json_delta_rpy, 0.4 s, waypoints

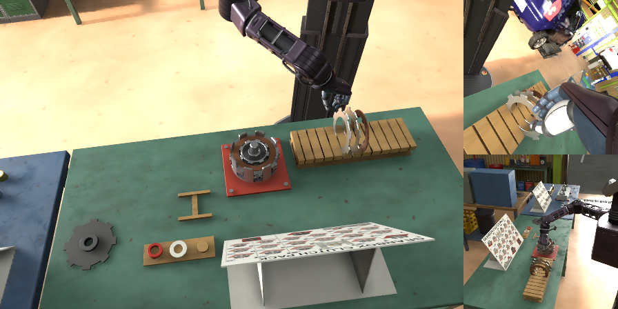R 456 -12 202, 12 5 -99, -54 84 -2, 11, tips 12 28 105, 20 52 106, 5 51 105, -8 33 55, -18 33 50. Base. Camera 1153 -117 912, -56 -17 -81, -20 98 -6

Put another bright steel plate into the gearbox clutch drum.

{"arm": {"position": {"x": -1.4, "y": 43.0, "z": 3.4}, "rotation": {"roll": 5.0, "pitch": 10.8, "yaw": -12.2}, "thumb": {"thumb_x": 0.2, "thumb_y": 0.0, "thumb_z": 0.0}, "middle": {"middle_x": 0.0, "middle_y": -0.3, "middle_z": 0.0}, "ring": {"ring_x": 0.0, "ring_y": 0.1, "ring_z": -0.3}, "little": {"little_x": 0.4, "little_y": 0.1, "little_z": -0.7}}, "base": {"forward": 0.1, "left": -0.1, "turn_left": 0.0}}
